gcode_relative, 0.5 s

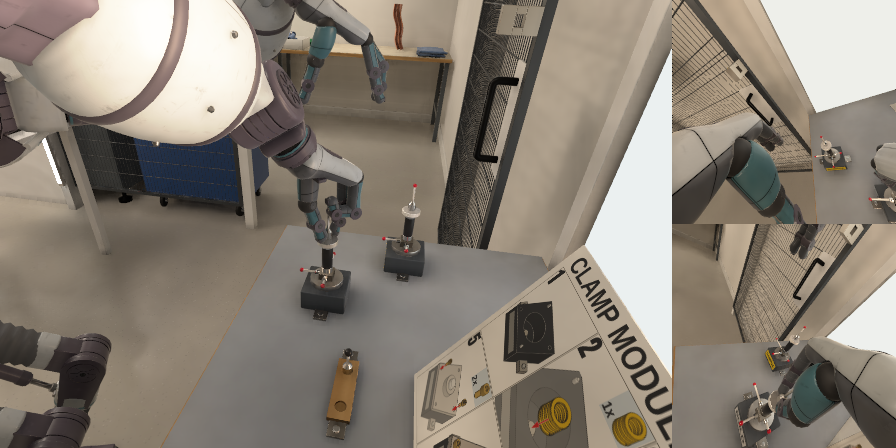R 714 -157 153, 0 0 -100, 95 31 0, 0, tips 19 43 153, 25 72 155, 9 55 87. L 774 14 334, 0 0 -100, -100 0 0, 119, tips 21 14 152, 30 -130 154, 6 -130 154. Base. Camera 582 -694 496, 22 83 -52, 97 -24 3

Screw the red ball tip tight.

T1 G91 G1 X0.0 Y0.0 Z0.0 A0.0 B0.0 C0.0 S7.1
T1 M100 (thumb) -7.5 -12.6 1.9
T1 M100 (index) 1.7 12.1 1.7
